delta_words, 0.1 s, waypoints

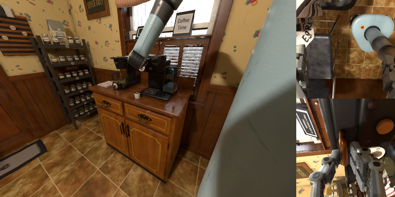R -25 58 702, 11 8 99, -4 100 -8, 16. L -337 -1 -274, 0 100 0, 52 0 86, 104. Camera 340, 0 44 90, 100 0 0

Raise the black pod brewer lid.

R right 1 up 1 near 1 tipaway 0 close 16 L right 0
